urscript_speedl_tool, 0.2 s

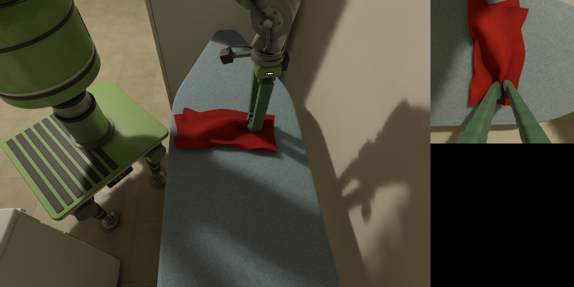R 105 570 447, 0 100 0, -13 0 99, 2. Camera 1474, -1 84 54, 100 1 0

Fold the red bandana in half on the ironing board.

speedl(in_tool([-0.002, 0.004, -0.069, 0.00, 0.00, 0.00]), a=5)
rq_move(255)
